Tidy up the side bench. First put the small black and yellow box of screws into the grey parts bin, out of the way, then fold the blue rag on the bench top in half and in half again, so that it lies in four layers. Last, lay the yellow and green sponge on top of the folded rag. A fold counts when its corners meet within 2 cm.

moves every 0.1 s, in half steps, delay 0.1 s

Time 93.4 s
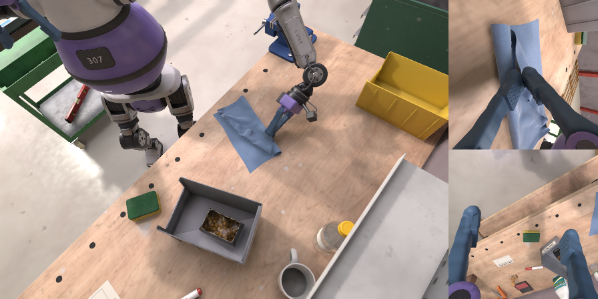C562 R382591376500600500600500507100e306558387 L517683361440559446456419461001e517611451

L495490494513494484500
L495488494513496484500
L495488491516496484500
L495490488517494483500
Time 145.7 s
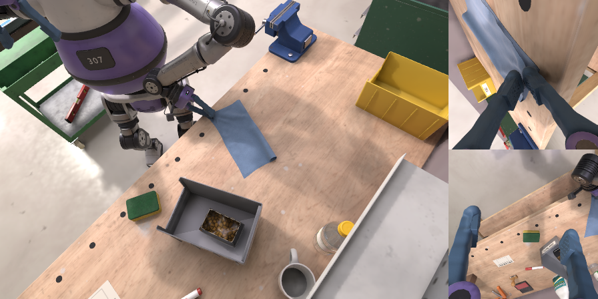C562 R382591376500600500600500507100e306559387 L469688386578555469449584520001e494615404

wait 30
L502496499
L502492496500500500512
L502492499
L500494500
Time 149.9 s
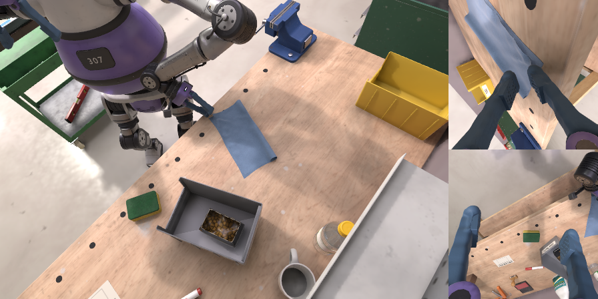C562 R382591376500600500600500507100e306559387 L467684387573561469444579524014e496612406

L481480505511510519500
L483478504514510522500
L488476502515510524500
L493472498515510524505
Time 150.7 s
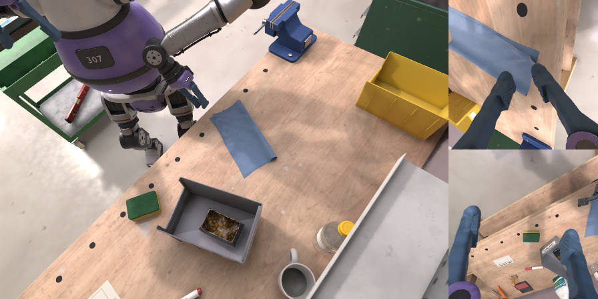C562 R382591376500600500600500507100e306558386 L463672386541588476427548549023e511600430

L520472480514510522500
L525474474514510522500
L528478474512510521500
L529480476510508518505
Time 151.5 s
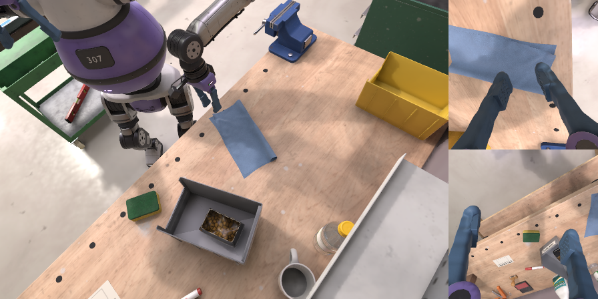C562 R382591376500600500600500507100e306558386 L474663376513598488425518564032e516601446

L505498496
hold
hold
L506500495500502500504
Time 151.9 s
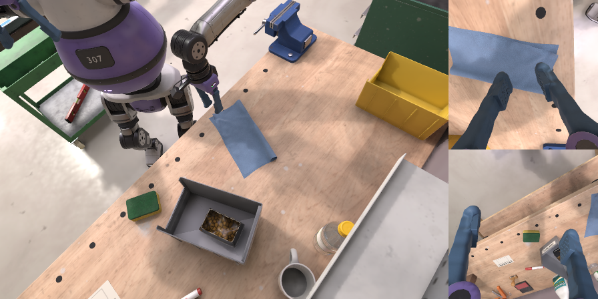C562 R382591376500600500600500507100e306558386 L474662376512599488425517564032e516601446

L511502488503504500500
L518502477504508502500
L524502467503512503497
L532506457503514503500
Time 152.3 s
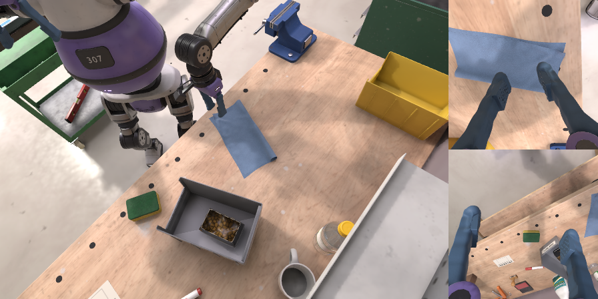C562 R382591376500600500600500507100e306558386 L478663371510599489429514569036e515601444

L544508450505516503500
L550512442507518505500
L549518438505520503500e487490459
L547524435505522503500e482490450
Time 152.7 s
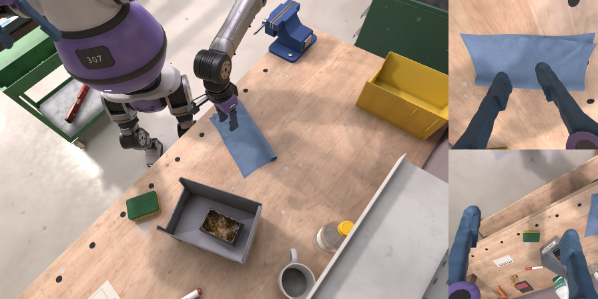C562 R382591376500600500600500507100e306558387 L489666358505600493439508579033e513599436

L544528437505522503500
L540534445507520505500
L534536453505520506500
L527540464504518505500
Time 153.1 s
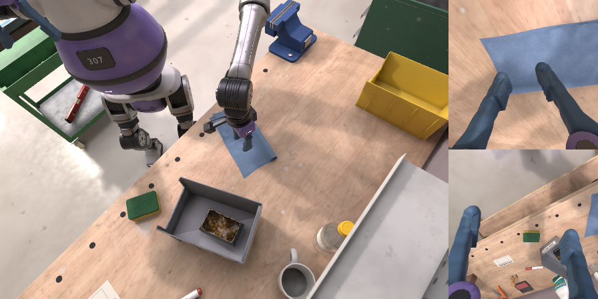C562 R383591376500600500600500507100e306559387 L498673346500600498452502588033e508600424

L521540475504516502500
L514536483501510502500
L508530491
L506520498
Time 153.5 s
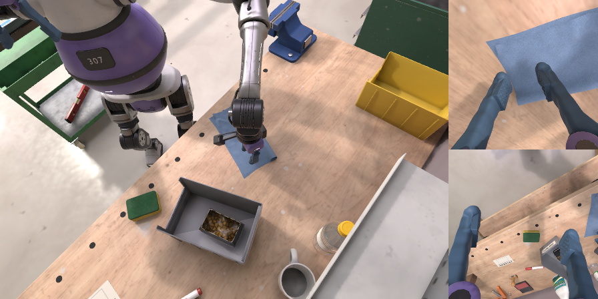C562 R382591376500600500600500507100e306559387 L501681342498600500459499591033e505604418

L503512500
L500506500
hold
hold
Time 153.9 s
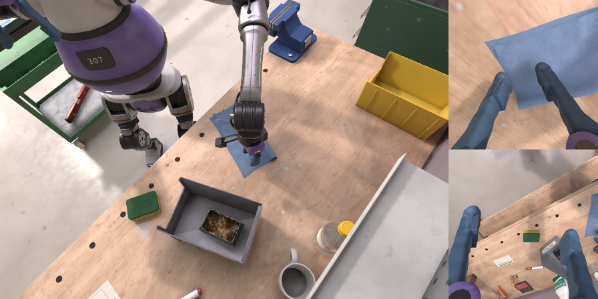C562 R382591376500600500600500507100e306559387 L501683341498600500459499591033e505604418

L497502500
L496506498
L493512498
L493518498
L495522497
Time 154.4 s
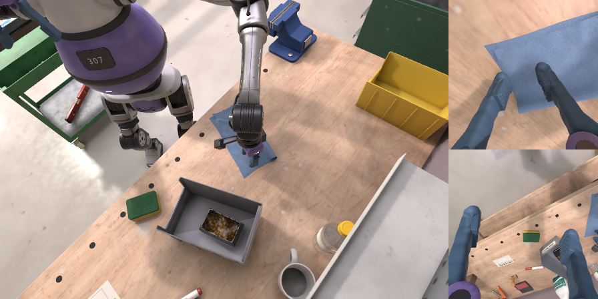C562 R382591376500600500600500507100e306559387 L500685341498600500459499591033e505605417

L497524497
L499520498
L499514498
hold
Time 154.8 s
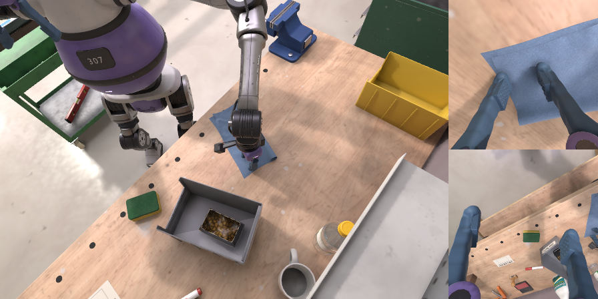C562 R382591376500600500600500507100e306559387 L500690341498600500459499591033e504607416

L498502501
hold
hold
hold
L500504500
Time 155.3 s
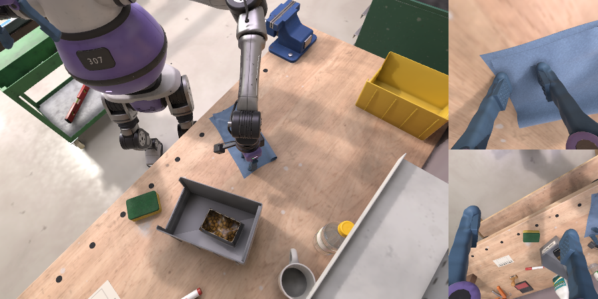C562 R382591376500600500600500507100e306559387 L499690341498600500459500591033e504607416

L500506500
L500506500
L500506500
L500508500
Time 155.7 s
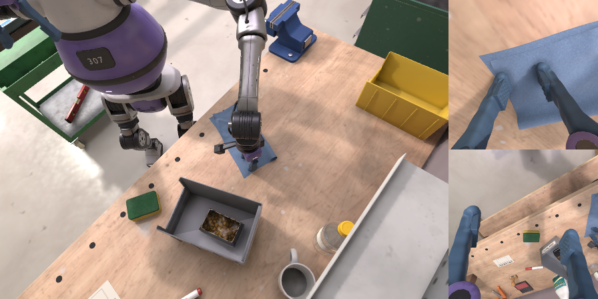C562 R382591376500600500600500507100e306559387 L499691341498600500459500591033e504608416

hold
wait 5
L502508499
L502508496502500499496
L502508496
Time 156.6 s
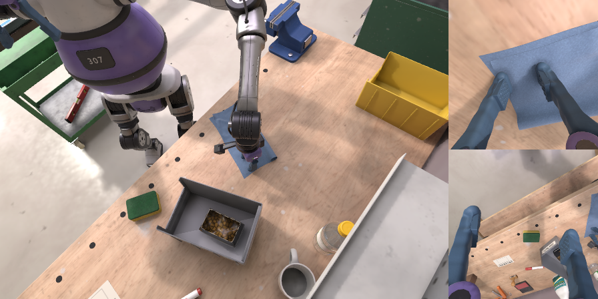C562 R382591377500600500600500507100e306559387 L499691340499600500459500591032e503608415

L502508496500500500493
hold
L502508499501500502497
L503508497
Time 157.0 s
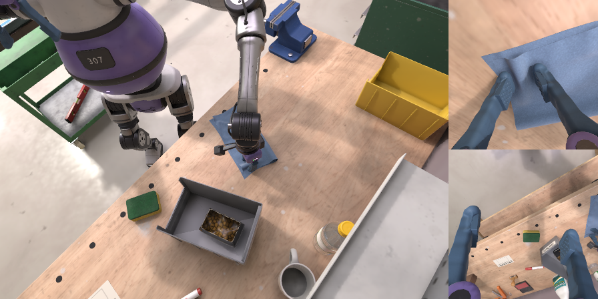C562 R382591377500600500600500507100e306559387 L500691340499600499459500591022e503608415

L503508497500500500497
L503508497
L503506497502500499497
L505508496
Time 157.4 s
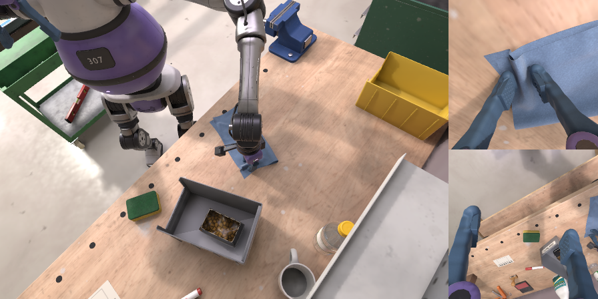C562 R382591377500600500600500507100e306559387 L500691339499600499459500591016e502608414

L503508497501500502497
L503508497
L503508497500500500497
L502508496
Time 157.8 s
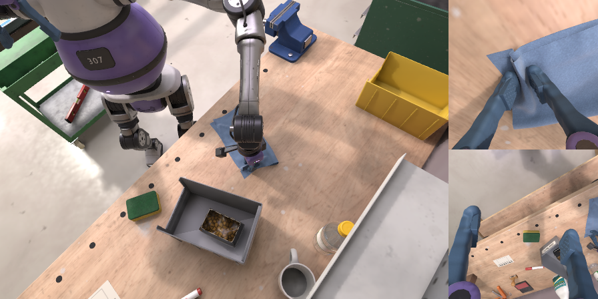C562 R382591377500600500600500507100e306559387 L501691338498600500459500591009e502609413

L502508499502500499497
L503508497
hold
L502508499
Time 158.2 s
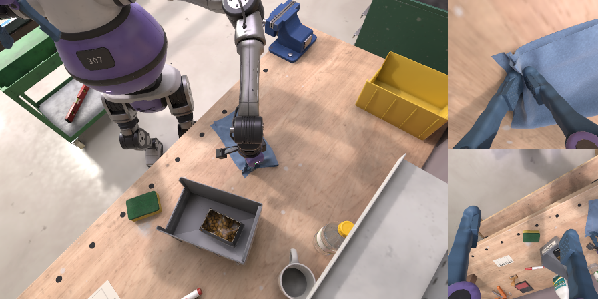C562 R382591376500600500600500507100e306559387 L501691337499600500459500591002e501609412

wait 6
L500506500
hold
hold
L502508499
hold
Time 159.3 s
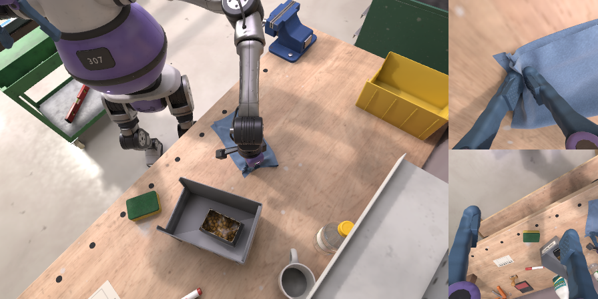C562 R382591377500600500600500507100e306559387 L501691337499600500459500591002e501609412

L501508502
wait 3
L501506502
hold
L501508502
hold
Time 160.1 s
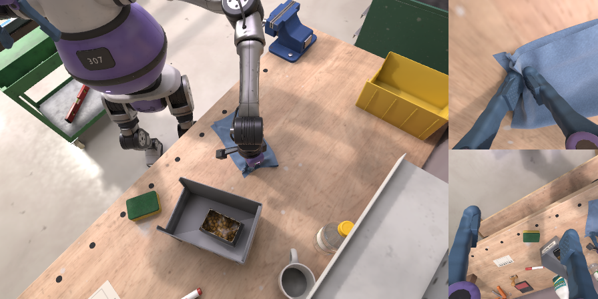C562 R382591377500600500600500507100e306559387 L501691337499600500459500591002e501609412

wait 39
L500502500500500500500
hold
L501500502
L500494506
L498486510497500500500
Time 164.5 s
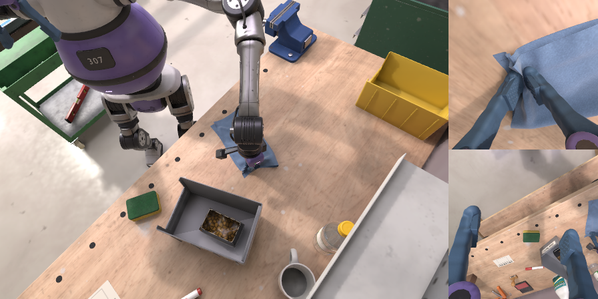C562 R382591376500600500600500507100e306559387 L501691337499600500459500591002e502609413

L496478511493500498500
L495474512492500496500
L493474514492500496500
L492476515491500495500
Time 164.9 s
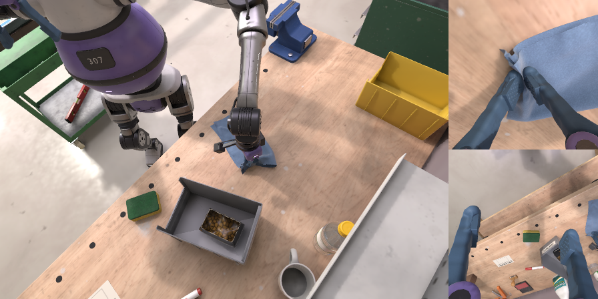C562 R382591376500600500600500507100e306559387 L500686340501600495459505591002e506605420

L492478515491500495500
L492482512493500498500
L494490508
L497496503500500500500
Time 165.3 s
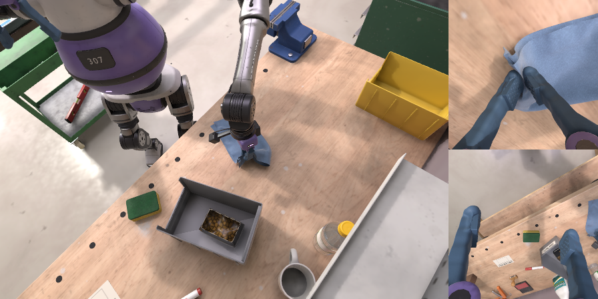C562 R382591376500600500600500507100e306559387 L498682343504599488459512591002e509604425

L500500500
hold
hold
L498496501499500498500
L497492505
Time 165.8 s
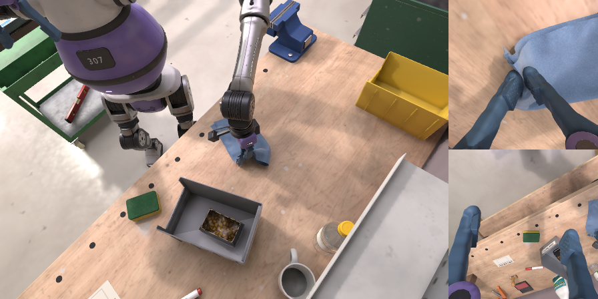C562 R382591376500600500600500507100e306559387 L498681343504599488459512591002e509604425

L495488509496500498500
L495488509493498498500
L495490512
L494490515496498498500
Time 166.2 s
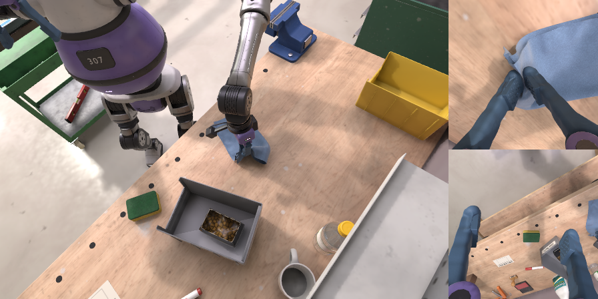C562 R382591376500600500600500507100e306559387 L497679345505599485459516590002e511603429

L493488516495498497500
L491488518492498496500
L490486522492496496500
L491484523491496495500
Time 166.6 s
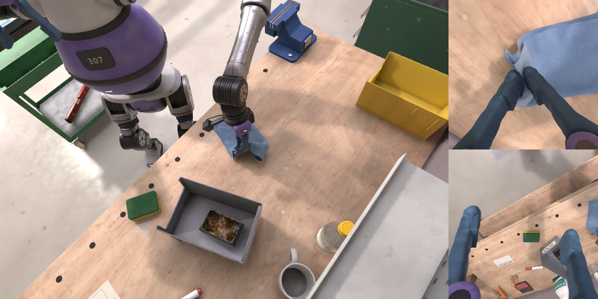C562 R382591376500600500600500507100e306559387 L495676349508598480458522588002e513603435

L488486523489496493500
L485488526489496493500
L486492527488496495500
L486494527488494495500
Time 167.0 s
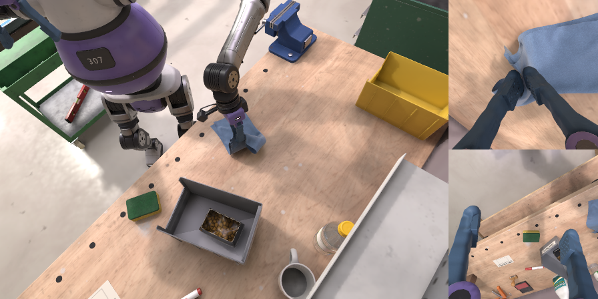C562 R382591376500600500600500507100e306559387 L492673355514595472456531584002e515605443

L486500530488494495500
L484504534486494493500
L483508535488494492500
L483512533488494492500
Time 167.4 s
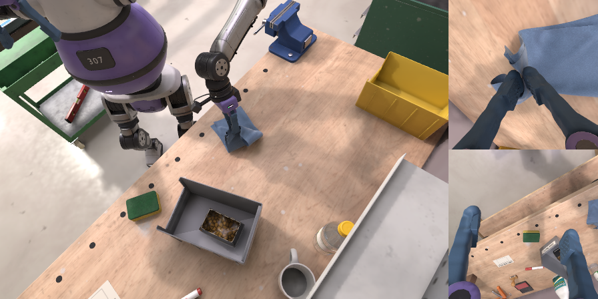C562 R382591376500600500600500507100e306559387 L489673362520591463454542579002e517607451

L485516531488496492500
L485520531489496493500
L488524529491496495500
L488526523491496495500
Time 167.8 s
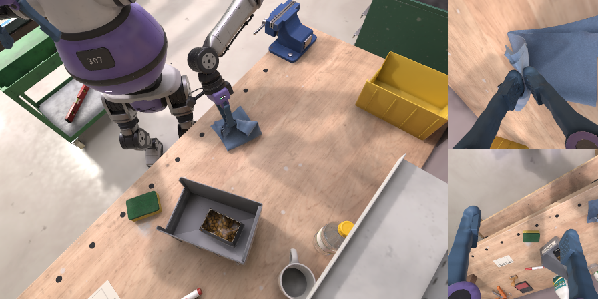C562 R382591376500600500600500507100e306559387 L485677369526586456454551573002e517609455

L489526517492496494495
L492524515493498495500
L493522511495498497500
L493520511496498498500
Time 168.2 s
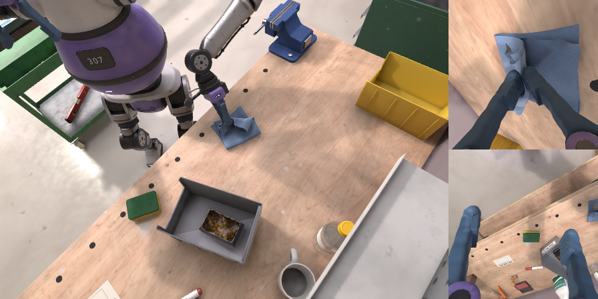C562 R382591376500600500600500507100e306559387 L483683373531582451455557568001e517610454

L496520508497498497500
L498516504497500497500
L498510501
hold
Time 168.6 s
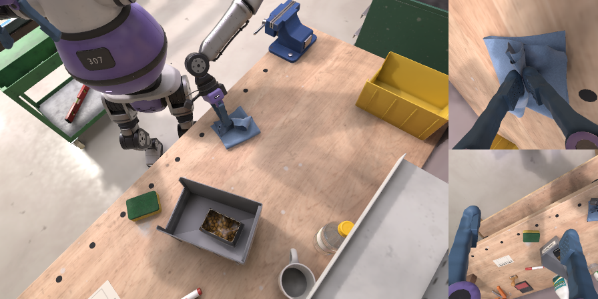C562 R382591376500600500600500507100e306559387 L482687374532580450455560567001e517611452

hold
hold
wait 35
L500500497497498500500
L499500493497496500500
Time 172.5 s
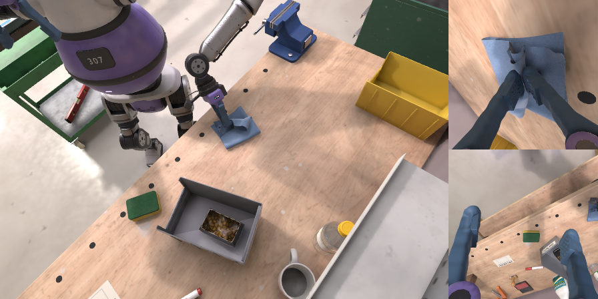C562 R382591376500600500600500507100e306559387 L482687374533580450455560566001e517611452

L499500493499496498500
L499498493
L499498493499498498500
L499498493
